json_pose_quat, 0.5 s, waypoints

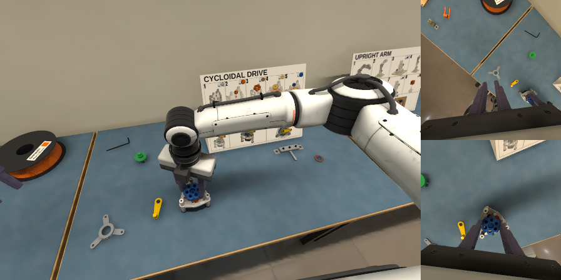R 396 6 84, 0 0 -100, -43 -90 0, 51. L 331 311 305, 0 0 -100, 82 -57 0, 21. Base. Head -9 48. Camera 148 -12 575, 66 -10 -74, -15 -99 0
{"right": {"position": [0.396, 0.006, 0.084], "rotation": [0.001, 0.976, -0.218, 0.000], "gripper": 0.051}, "left": {"position": [0.331, 0.311, 0.305], "rotation": [0.001, 0.886, 0.464, 0.001], "gripper": 0.021}, "base": [0.000, 0.000, 0.000], "head": [-0.149, 0.839]}

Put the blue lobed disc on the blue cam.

{"right": {"position": [0.396, 0.006, 0.082], "gripper": 0.041}, "left": {"position": [0.331, 0.311, 0.304]}, "head": [-0.151, 0.838]}
